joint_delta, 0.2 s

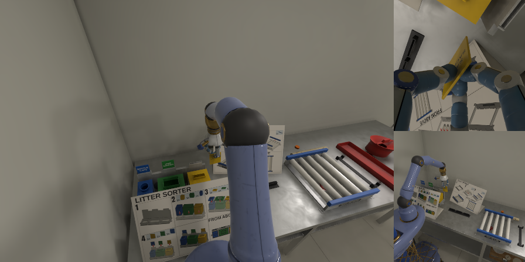R joints 7 31 -1 89 -5 59 -5, 559 -85 242, 1 -9 -100, 100 1 0, 0, tips 0 -11 144, 7 3 143, -3 2 144. Torso joints 590. Base. Camera 24 132 828, 77 -18 -61, -23 -97 0

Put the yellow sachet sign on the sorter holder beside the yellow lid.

R446519504442491546559517t500518489i478488482m524486479
